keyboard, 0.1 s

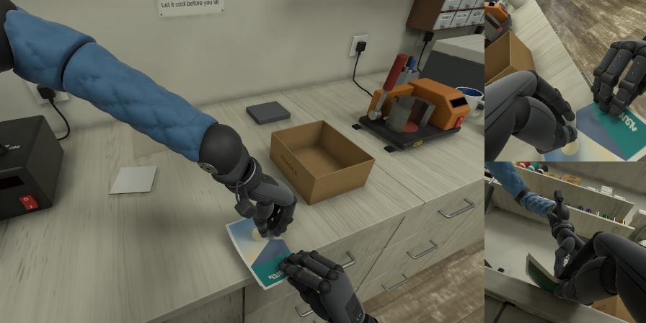R 85 448 231, -71 21 67, -7 -97 22, 0, tips 17 40 125, 24 53 125, 6 52 126, -13 49 122. L 55 416 296, -6 99 -12, -90 -11 -43, 7, tips 17 -36 123, 25 -59 125, 6 -59 125, -14 -59 121. Camera 457, 0 63 77, 100 0 0

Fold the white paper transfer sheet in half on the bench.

L> a1 f6 w7 j1 x1
